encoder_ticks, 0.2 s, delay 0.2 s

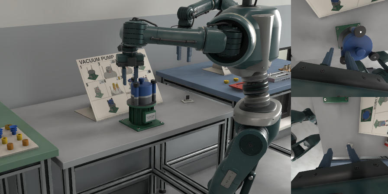R joints 117 54 -112 131 -78 81 2, 333 -193 263, 0 -1 -100, 95 -31 1, 46. L joints 95 27 -101 92 -85 82 14, 481 90 204, 0 0 -100, -78 -63 0, 37. Torso joints 456. Base. Camera -211 1540 655, 37 -87 -31, -92 -39 0
3383,2665,779,3544,1163,2970,2067,46,3133,2351,902,3094,1076,2977,2203,37,456,0,0,2048

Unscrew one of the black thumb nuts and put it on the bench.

3383,2666,779,3546,1163,2970,2068,46,3138,2395,894,3114,1072,2974,2179,37,457,0,0,2048
